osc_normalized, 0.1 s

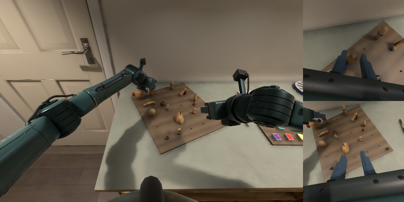R 443 -201 177, 70 11 -71, 16 -99 0, 33. L 724 4 79, 62 -34 -71, -48 -88 0, 33. Base. Head 0 41. Camera 113 0 504, 75 0 -66, 0 -100 0

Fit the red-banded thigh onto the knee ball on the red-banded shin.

[0.000, 0.000, 0.000, 0.000, 0.000, 0.000, 0.40, 0.006, -0.005, -0.010, 0.000, 0.000, 0.000, 0.40, 0.000, 0.000, 0.000, 0.000, 0.000]
